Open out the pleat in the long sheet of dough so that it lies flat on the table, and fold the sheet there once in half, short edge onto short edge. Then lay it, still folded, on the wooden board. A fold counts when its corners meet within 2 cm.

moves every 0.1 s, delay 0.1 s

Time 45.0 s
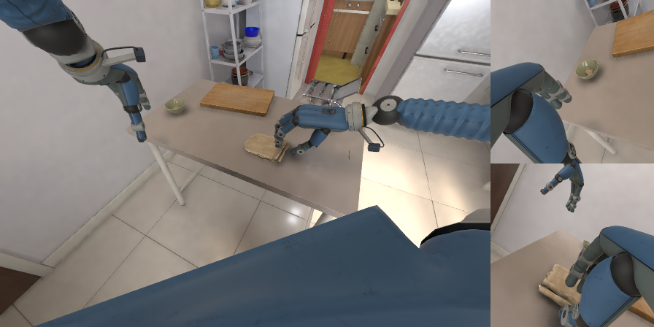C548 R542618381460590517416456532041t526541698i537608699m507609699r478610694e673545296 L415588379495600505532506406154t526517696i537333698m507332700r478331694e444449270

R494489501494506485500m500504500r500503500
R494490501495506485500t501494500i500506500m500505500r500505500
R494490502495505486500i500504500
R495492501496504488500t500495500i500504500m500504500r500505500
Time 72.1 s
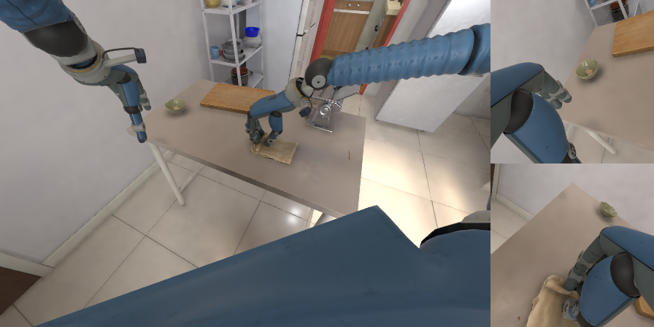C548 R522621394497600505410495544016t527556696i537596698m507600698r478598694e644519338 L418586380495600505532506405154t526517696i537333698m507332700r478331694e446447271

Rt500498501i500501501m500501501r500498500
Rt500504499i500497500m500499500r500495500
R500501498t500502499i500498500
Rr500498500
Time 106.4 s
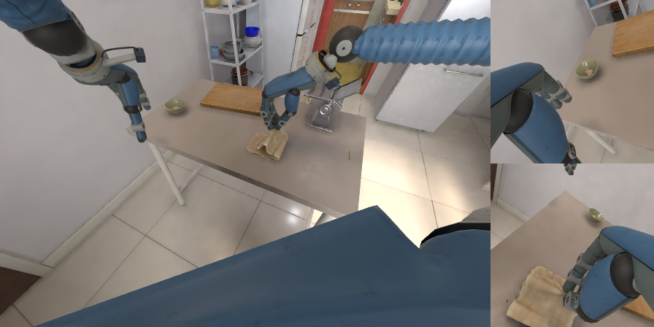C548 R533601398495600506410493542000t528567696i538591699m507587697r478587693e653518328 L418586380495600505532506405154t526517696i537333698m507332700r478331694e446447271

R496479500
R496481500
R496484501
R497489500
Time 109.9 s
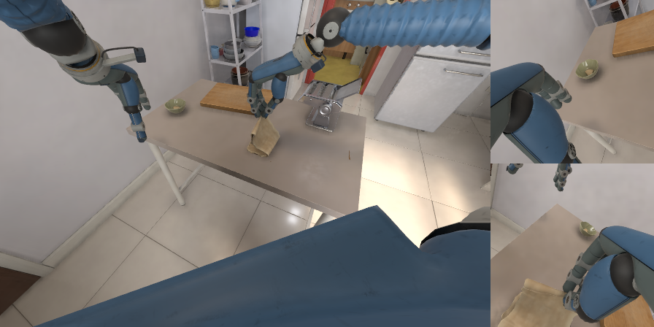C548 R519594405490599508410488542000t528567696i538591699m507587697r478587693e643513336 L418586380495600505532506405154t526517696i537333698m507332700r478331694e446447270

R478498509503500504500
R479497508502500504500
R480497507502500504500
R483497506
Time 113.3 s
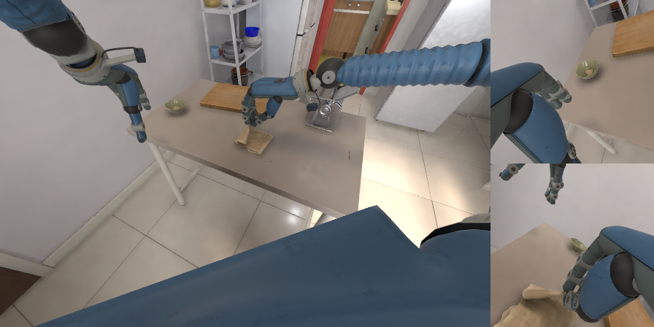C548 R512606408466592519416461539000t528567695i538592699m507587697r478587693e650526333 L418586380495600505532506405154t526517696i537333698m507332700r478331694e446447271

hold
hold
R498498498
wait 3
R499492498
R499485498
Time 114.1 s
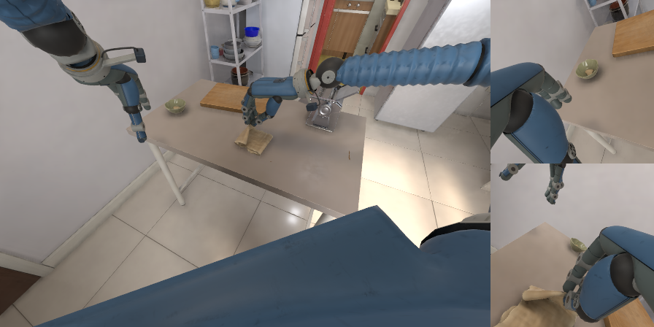C548 R512606408466592519416461539000t528567695i538592699m507587697r478587693e650526333 L418586380495600505532506405154t526517696i537333698m507332700r478331694e446447271

R500479498
R500477497
R501477497500500499500
R502476497
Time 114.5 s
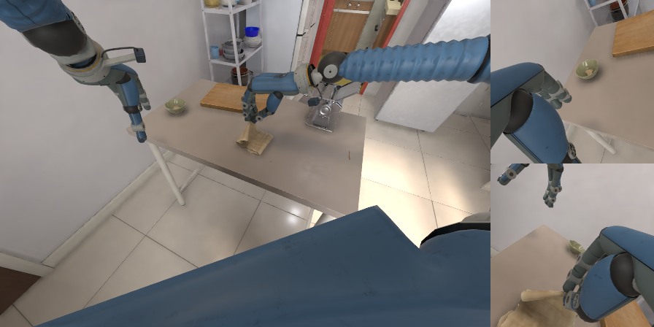C548 R512602408466592519416461539000t528567695i538592699m507587697r478587693e650524333 L418586380495600505532506405154t526517696i537333698m507332700r478331694e446447271

R504475497499500498500
R506474496
R509473495499500498500
R513473493499500498500
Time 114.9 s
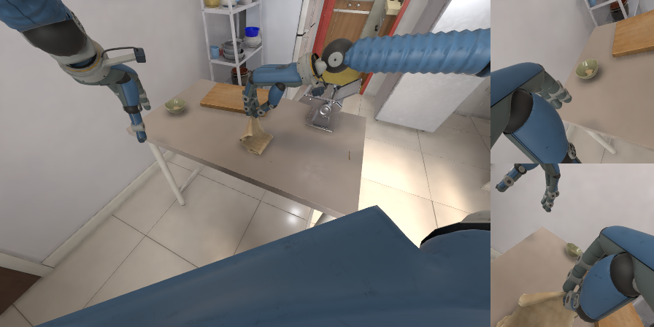C548 R513595407468593519416463539000t528567695i538591699m507587697r478587693e651522331 L418586380495600505532506405154t526517696i537333698m507332700r478331694e446447271

R517474492499500498500
R521476490499500498500
R524478488
R526481485
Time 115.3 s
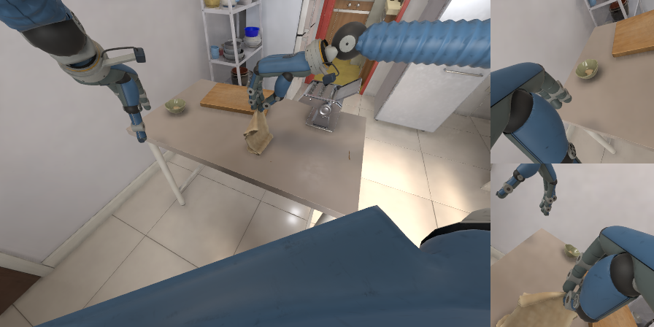C548 R519587405469593518415464539000t528567695i538591699m507587697r478587693e655521327 L418586380496600505532506405154t526517696i537333698m507332700r478331694e446447271

R529485483
R531489483
R532496483
R532502483
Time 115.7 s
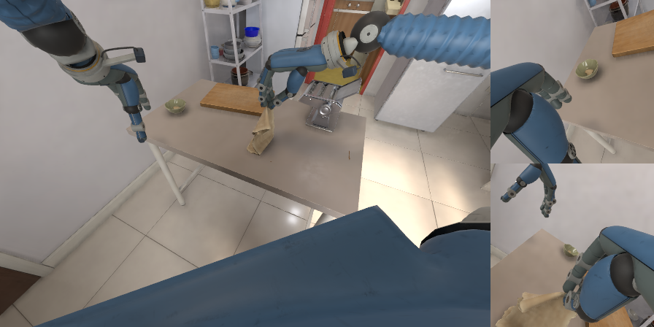C548 R528582401470593518415465540000t528567695i538591699m507587697r478587693e662525319 L418586380496600505532506405154t526517696i537333698m507332700r478331694e446447271

R531508482
R530512482
R529516482
R528520483
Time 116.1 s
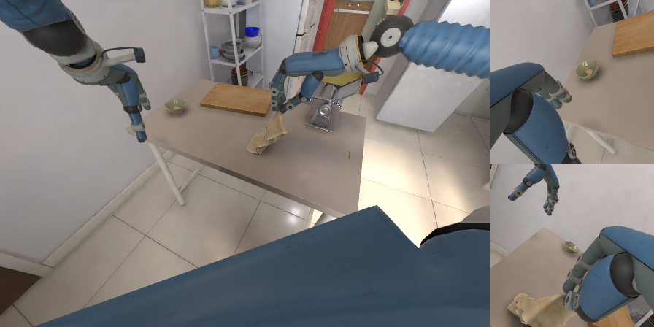C548 R539585395469593518415464540000t528567695i538591699m507587697r478587693e670533307 L418586380496600505532506405154t526517696i537333698m507332700r478331694e445447271

R527523484
R526525485
R524525486
R523524486
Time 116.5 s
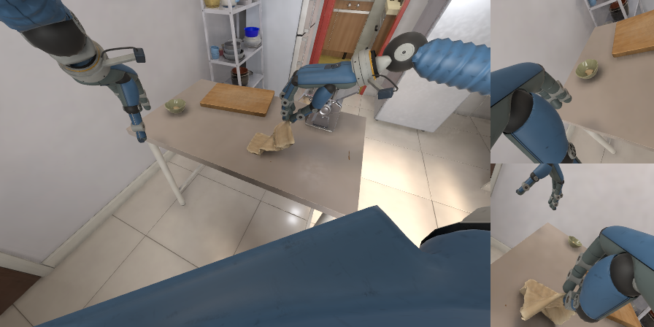C548 R544593390469593518415464539000t528567695i538592699m507587697r478587693e671540300 L416588379495600505532506406154t526517696i537333698m507332700r478331694e444449270

R523522486
R522521487
R522521487
R521521488
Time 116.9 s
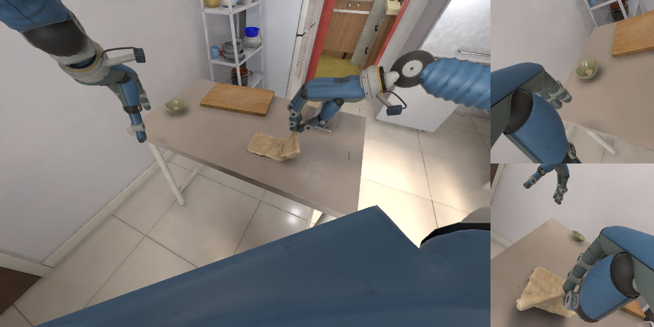C548 R552601386469593518415465539000t528567695i538591699m507587697r478587693e675546292 L415588379495600505532506406154t526517696i537333698m507332700r478331694e444449270

R520521488
R519521489
R518521489e503505486
R516520489
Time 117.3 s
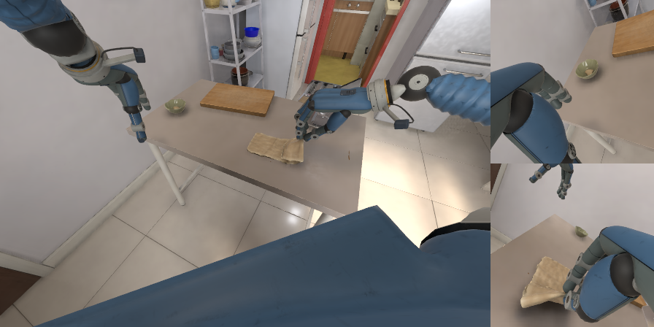C548 R559608383469593518415465539000t528567695i538592699m507587697r478587693e676551284 L415588379495600505532506406154t526517696i537333698m507332700r478331694e443449270

R515518490
R514517491
R514515492
R513515492499500499500
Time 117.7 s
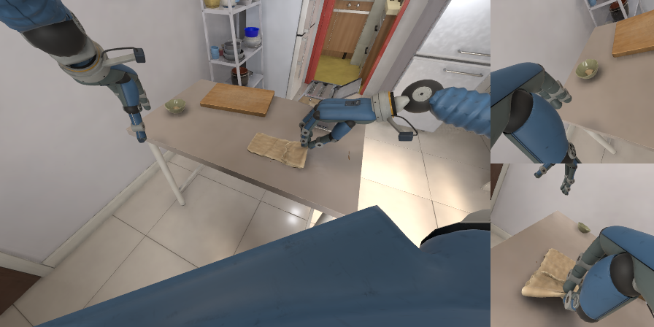C548 R564615380469593518415465539000t528567695i538592699m507587697r478587693e678553279 L415588379495600505532506406154t526517696i537333698m507332700r478331694e443449270

R511513492
R510512493
R507507495
hold
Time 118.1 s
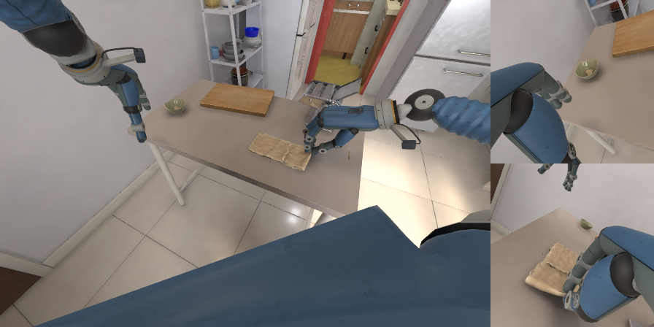C548 R568620378470594517415465539000t528567695i538592699m507587697r478587693e678555275 L415588379495600505532506406154t526517696i537333698m507332700r478331694e443449270

hold
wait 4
R500498499
hold
R500498500
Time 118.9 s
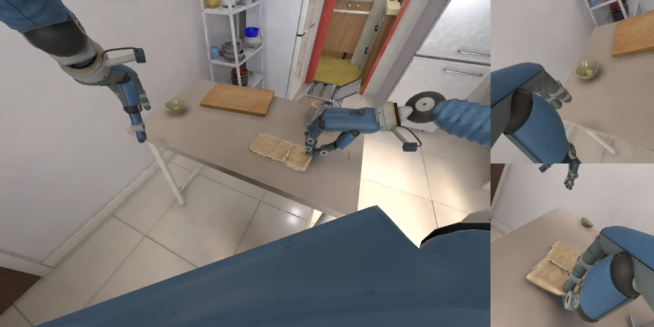C548 R569621378470594517415466539000t528567695i538592699m507587697r478587693e678555274 L415588379495600505532506406154t526517696i537333698m507332700r478331694e444449270

hold
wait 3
R500499498t501515494i499487496m501499500r500501500
Rt500504498i499494498m500503501r500504500
R500498498t499484502i499508500m500514502r500512500
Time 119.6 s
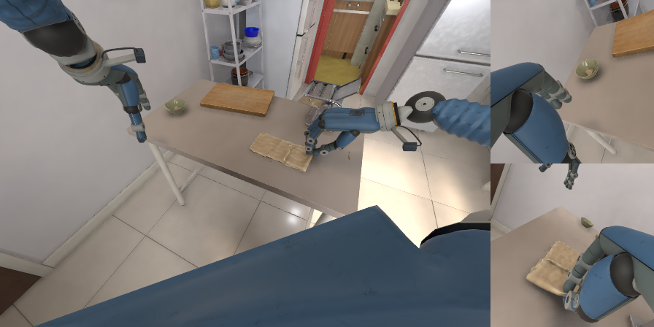C548 R569622378470594517415466539000t528567696i537592699m507587697r478588693e678555274 L415588379495600505532506406154t526517696i537333698m507332700r478331694e443449270

R499495499t499479502i499512500m500517502r500516500
R499490499t499478503i500514501m500515502
R499485500500500499500t499490501i500507501m500506501
R498482500500500498500
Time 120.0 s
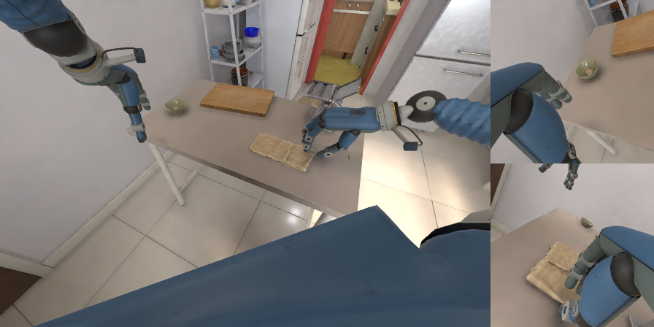C548 R569620378470594517415466539034t526545698i537605700m507605700r478604693e678555274 L415588379495600505532506406154t526517696i537333698m507332700r478331694e443449270

R496481500499500497500i500499500m500499500r500501500
R491484500498500496500
R485485501498500495500
R478488501497499493500
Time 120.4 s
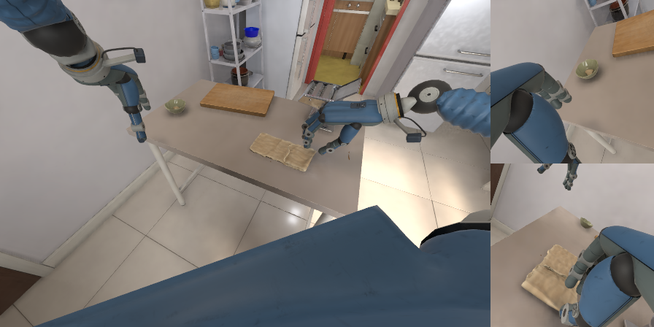C548 R568615378473595516414469540033t526545698i537604700m507604700r478605693e678554276 L415588379495600505532506406154t526517696i537333698m507332700r478331694e443449270

R472489502497499492500
R468492503496499491500
R467494503496499491500
R468497503497499492500
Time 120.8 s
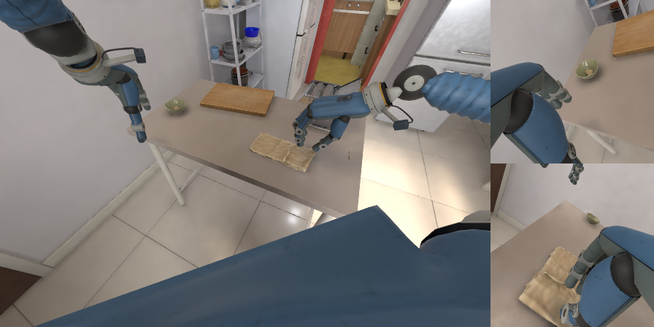C548 R560613379482598511411479540033t526545698i537604700m507604700r478605693e676548287 L415588379495600505532506406154t526517696i537333698m507332700r478331694e444449270

R469499502497499493500
R471502502498499493500
R474503502498499494500
R478505502499499495500
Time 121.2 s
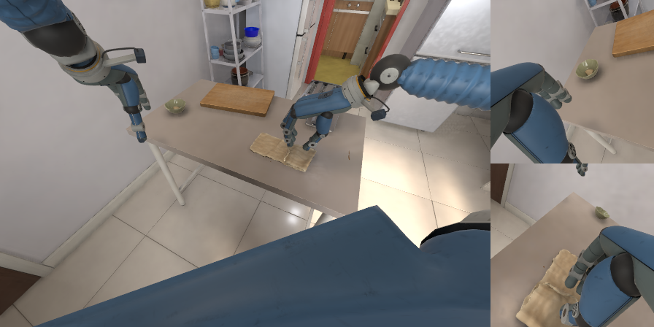C548 R551613380491599507409489540033t526545698i537604700m507604700r478605693e671540302 L415588379495600505532506406154t526517696i537333698m507332700r478331694e444449270

R482506501499500496500
R486509500499500497500
R489510500
R493507499500500499500
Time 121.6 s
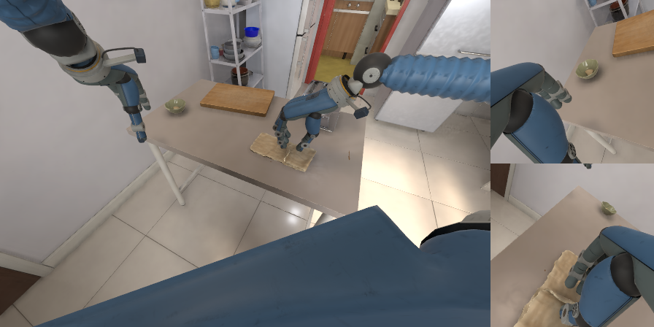C548 R548614381496600505409495541033t526545698i537604700m507604700r478605693e667534311 L418586380495600505532506405154t526517696i537333698m507332700r478331694e446447271

R496503499
hold
hold
hold
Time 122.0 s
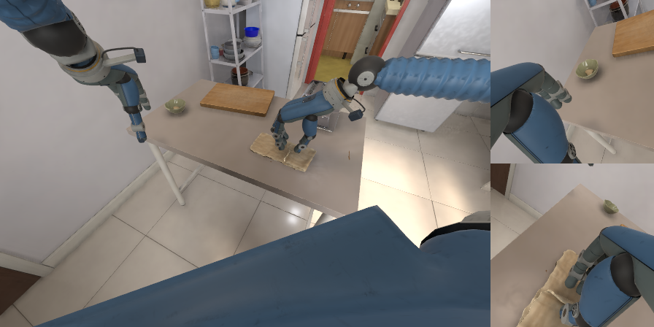C548 R547616381497600505409495541033t526545698i537604700m507604700r478605693e666533314 L418586380495600505532506405154t526517696i537333698m507332700r478331694e446447271

hold
R499502499
R499505499
R498508500
R498509500i500499500
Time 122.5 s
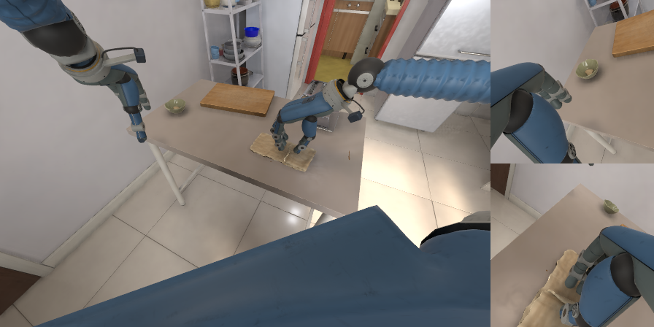C548 R545619381497600505409495540033t526545698i537604700m507604700r478605693e664535314 L416588379495600505532506406154t526517696i537333698m507332700r478331694e444449270

R498507500t500501500
R498506499t500504500i500497500m500497500r500497500
R498503499t501505499i500497499m500498499
R498502499t500502500i500496500m500497500
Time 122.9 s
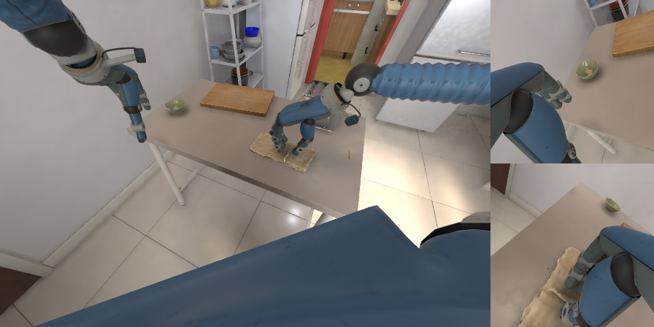C548 R546620382497600505409495541029t526547698i537602700m507602700r478603693e665533315 L418586380495600505532506405154t526517696i537333698m507332700r478331694e446447271

R497500500t500502500i500498500m500499500r500494500
Rt500507499i500496499m500498500
R497498500t500504500i500497500m500496500r500497500
R498497499t500502500i500498500m500499500r500497500
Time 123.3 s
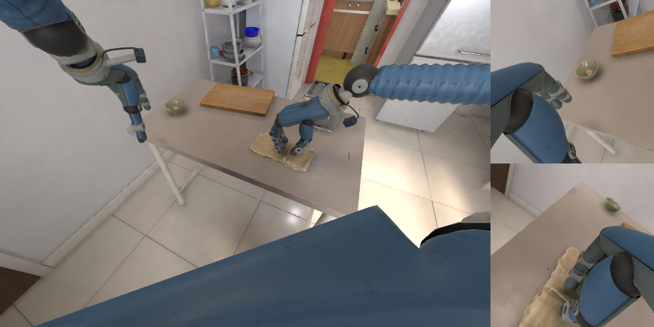C548 R544622381497600505409495540021t527552697i537598699m507600699r478597693e663535315 L416588379495600505532506406154t526517696i537333698m507332700r478331694e444449270

R498496499t501506498i500495499m500498499r500497500
R498496499t500499500i500499500m499500500
Rt500506498i500496499m500497499r500497500
Rt501512497i500494498m500496499
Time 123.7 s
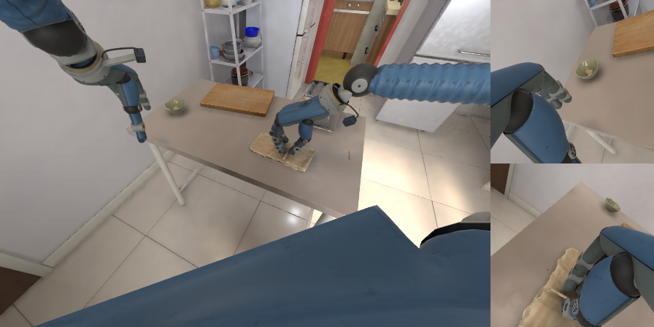C548 R545620382497600505409495541015t527555697i537594699m507598699r478594693e665533316 L418586380495600505532506405154t526517696i537333698m507332700r478331694e446447271

Rt500497501i500501500m500501500r500500501
Rt500501500i500499500m501500500r500499500
Rt499493503i500504502m500499501r500503500
Rt500502500i500501500m500499500r500499500
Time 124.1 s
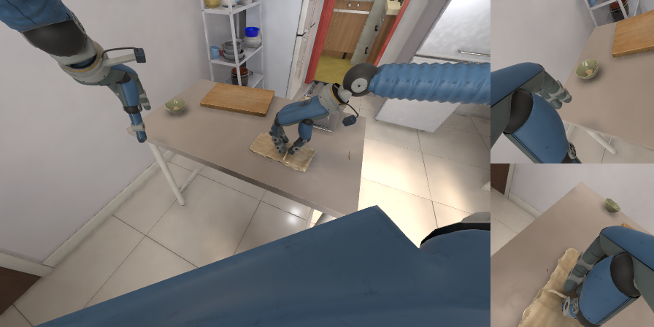C548 R545620382497600505409495541011t527558696i537592698m507597699r478593694e664532316 L418586380495600505532506405154t526517696i537333698m507332700r478331694e446447271

R499499498t499495502i500504501m500501501r500504500
R500500498499500498500r500503500
R500502498499500497500
R500502499498500496500
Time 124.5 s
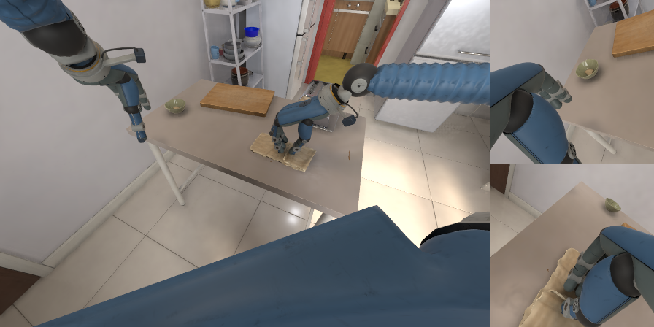C548 R543622381497600504408496540017t526554698i537596700m507597699r478597694e663534316 L416588379495600505532506406154t526517696i537333698m507332700r478331694e444449270

R500502499t500499500
R500501499499500498500
hold
R500500498500500499500
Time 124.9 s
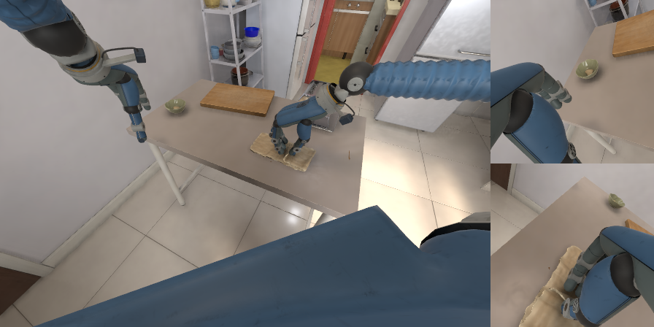C548 R546621382500600503409499541017t526554698i537596700m507597700r478597694e663531318 L418586380495600505532506405154t526517696i537333698m507332700r478331694e446447271

Rt500498500
Rt500503499i500498499m500499499r500494500
Rt501510498i500494499m500497499
Rt502516495i500491497m500495498
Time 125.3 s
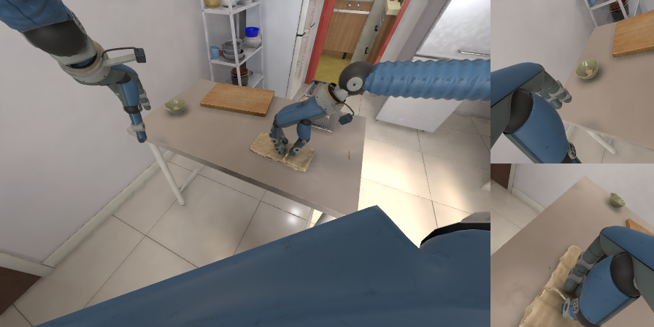C548 R546621382501600503409500541015t526555697i537596699m507596699r478594694e663531319 L418586380495600505532506405154t526517696i537333698m507332700r478331694e446447271

Rt502521493i500489496m500495498
R500499499t502518494i500490497m500495499
R500499499m500497499
R500499499
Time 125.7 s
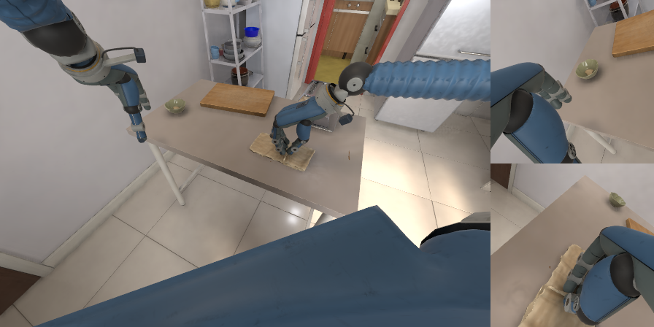C548 R544623381501600503408500540000t527566695i537591698m507591697r478591694e661533318 L416588379495600505532506406154t526517696i537333698m507332700r478331694e444449270

Rt501514495i499491497m500498499r500498500
Rm500498500
R500499499
R501499499i500490497m500498500
Rt502514495r500499500
hold
